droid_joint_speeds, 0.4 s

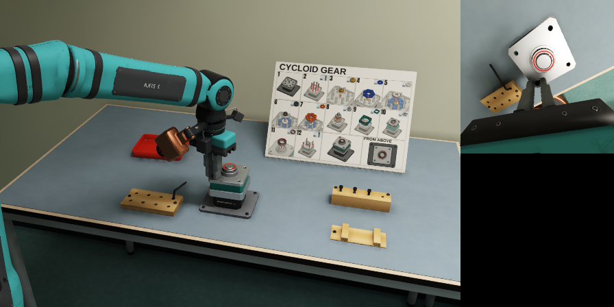R joints 38 0 111 0 69 168, 512 -354 111, 0 0 -100, -44 -90 0, 14. Camera -499 -557 749, 86 14 -49, 15 -99 -1

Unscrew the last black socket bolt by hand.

[0.00, 0.00, 0.00, 0.00, 0.00, -0.03, 1.00]
